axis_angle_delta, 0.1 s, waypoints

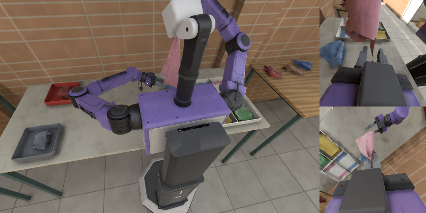R 468 -102 1311, -3 25 -97, 50 84 20, 6. L 413 -31 1025, -26 -92 -31, -96 27 0, 32. Base. Camera -306 190 1667, 63 -17 -76, -23 -97 3

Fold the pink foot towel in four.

right position: -0.1 -0.1 0.1; gripper: 0.5
left position: 0.1 -0.1 0.0; rotation: 0.07 -0.87 0.49 0.4; gripper: 2.4
base: 0.1 0.0 0.0
